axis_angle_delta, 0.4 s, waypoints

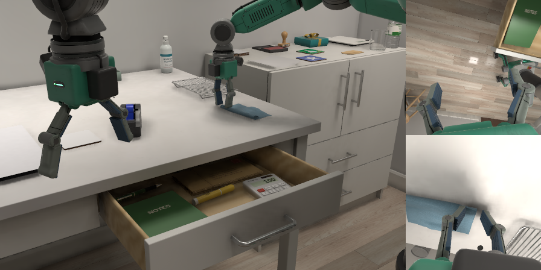R 654 -245 137, -3 1 -100, 94 -34 -3, 32. L 443 497 288, 0 0 -100, 0 -100 0, 116. Base. Camera 37 858 524, 50 -79 -37, -85 -53 0

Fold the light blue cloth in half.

right position: -0.1 0.1 -1.1; rotation: -0.43 0.90 0.04 0.2; gripper: 2.5
left position: 0.0 0.0 0.0
base: 0.0 0.0 0.0
